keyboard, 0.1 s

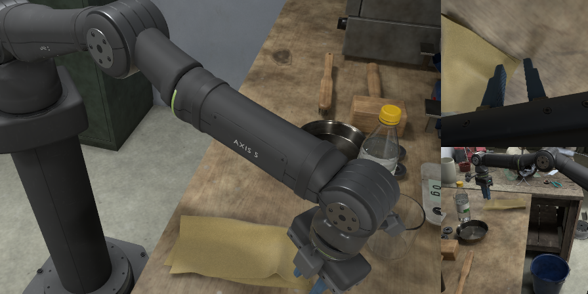R 133 584 399, -11 98 18, 53 21 -82, 28. Camera 608, 0 63 78, 100 1 0

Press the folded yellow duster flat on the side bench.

> d1 r12 s2 k1 l1
